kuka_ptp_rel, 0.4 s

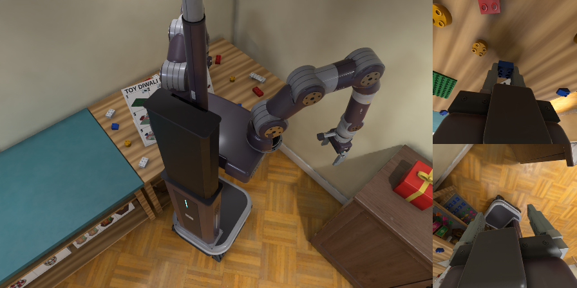R joints 47 34 28 107 1 10 -6, 286 -430 134, 0 0 -100, -67 -74 0, 94. L joints 23 60 22 72 0 34 -11, 449 353 60, -12 -5 -99, 21 -98 2, 30. Torso joints 780. Base. Camera -508 -346 1148, 47 29 -83, 54 -84 0

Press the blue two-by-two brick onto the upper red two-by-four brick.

R: PTP_REL {A1 -0.03, A2 0.01, A3 -0.01, A4 -0.02, A5 -0.04, A6 0.02, A7 0.07}
L: PTP_REL {A1 12.19, A2 -2.63, A3 0.31, A4 1.68, A5 -5.64, A6 -0.94, A7 -16.68}
L: GRIP(20.7)
